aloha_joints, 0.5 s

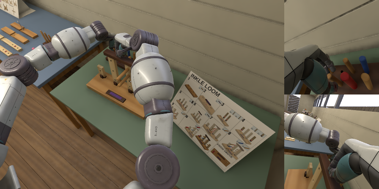R joints 133 -7 -77 50 116 -55 -21, 801 413 1084, -11 34 -94, 24 92 30, 0, tips 19 57 150, 26 67 156, 9 56 79. L joints 130 59 -93 61 64 -66 51, 911 688 895, 0 -1 -100, -73 -69 0, 30, tips 21 -32 153, 33 -83 155, 9 -84 155. Torso joints 283. Base. Camera 479 -179 1637, 36 46 -81, 77 -64 -3
[2.264, 1.036, -1.628, 1.068, 1.120, -1.146, 0.894, 0.26, 0.021, -0.032, 0.153, 0.033, -0.083, 0.155, 0.009, -0.084, 0.155, 2.313, -0.127, -1.351, 0.880, 2.023, -0.954, -0.371, 0.00, 0.019, 0.057, 0.150, 0.026, 0.067, 0.156, 0.009, 0.056, 0.079, 0.283, 0.000, 0.000, 0.000]

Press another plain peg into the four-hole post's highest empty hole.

[2.263, 1.036, -1.628, 1.068, 1.120, -1.146, 0.894, 0.16, 0.021, -0.037, 0.153, 0.033, -0.076, 0.155, 0.009, -0.078, 0.154, 2.294, -0.142, -1.361, 0.860, 2.016, -0.948, -0.390, 0.00, 0.024, 0.078, 0.141, 0.030, 0.036, 0.142, 0.009, 0.056, 0.079, 0.282, 0.000, 0.000, 0.000]
